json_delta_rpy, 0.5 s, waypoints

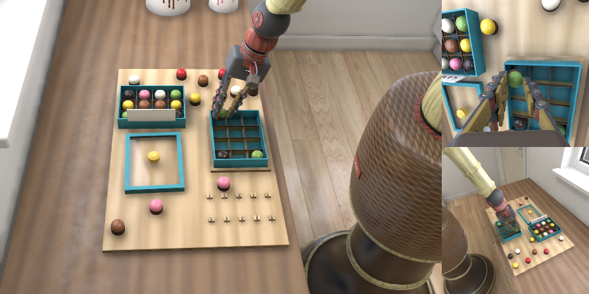R 535 -121 861, 29 4 -96, -95 -11 -29, 27. Base. Camera 572 798 1722, -3 -68 -74, -100 -4 7

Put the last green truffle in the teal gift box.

{"arm": {"position": {"x": 0.0, "y": -1.1, "z": -20.4}, "rotation": {"roll": 0.1, "pitch": -0.4, "yaw": 0.0}, "grip": 0.32}, "base": {"forward": 0.1, "left": -0.2, "turn_left": 0.0}}
